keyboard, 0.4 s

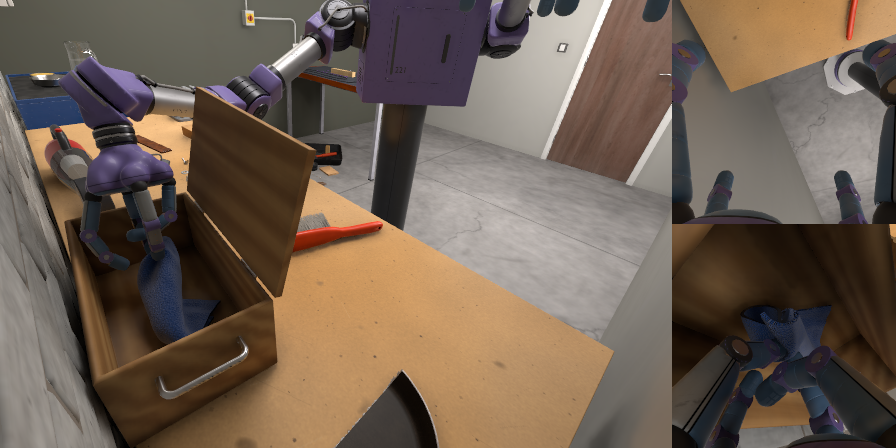R -302 371 466, 26 90 -36, 61 -44 -66, 2, tips 0 -9 178, -23 0 138, 2 13 179, -50 0 179. L 289 -22 528, 0 100 0, -92 0 39, 195, tips 0 110 179, 110 0 179, 0 -110 179, -110 0 179. Camera 478, 3 54 84, 100 -5 0

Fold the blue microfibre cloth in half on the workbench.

R> d16 r55 s38 k8 e3 l8 x2
